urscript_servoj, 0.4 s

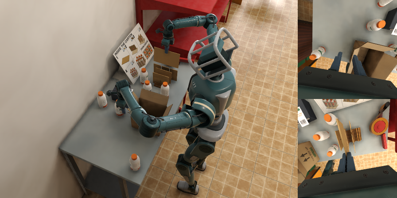R joints 125 62 -110 108 110 -93 46, 413 -290 1170, 0 5 -100, -3 -100 -5, 2. L joints 124 50 -117 98 -69 87 42, 465 267 1153, 0 0 -100, 0 -100 0, 33. Torso joints 481. Base. Camera -48 1089 2432, 25 -58 -78, -92 -39 -1
servoj([2.1784, 1.0899, -1.9217, 1.8921, 1.9262, -1.6309, 0.8003]) # right
rq_move(250) # right
servoj([2.1691, 0.8726, -2.0491, 1.7106, -1.2017, 1.5269, 0.7397]) # left
rq_move(179) # left
set_torso([0.481])
set_base([0.000, 0.000, 0.0000])

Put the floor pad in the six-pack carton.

servoj([2.2083, 0.9349, -1.8598, 1.9090, 2.0520, -1.5877, 0.9663]) # right
rq_move(255) # right
